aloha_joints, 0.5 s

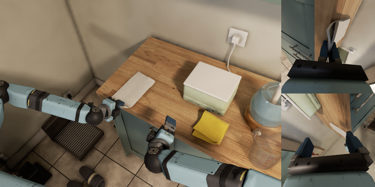R joints 107 27 -120 124 -161 60 -134, 557 -35 996, 80 37 -47, -58 28 -77, 94. L joints 75 51 -102 115 7 -63 4, 629 255 872, 86 0 -51, 51 0 86, 9. Torso joints 240. Camera 186 -287 1775, 47 42 -77, 57 -82 -10
[1.314, 0.896, -1.777, 2.012, 0.125, -1.093, 0.074, 0.10, 1.859, 0.465, -2.091, 2.166, -2.809, 1.052, -2.343, 1.00, 0.240]

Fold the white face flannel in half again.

[1.305, 0.898, -1.778, 2.013, 0.108, -1.093, 0.082, 0.04, 1.859, 0.464, -2.091, 2.165, -2.809, 1.051, -2.343, 1.00, 0.240]
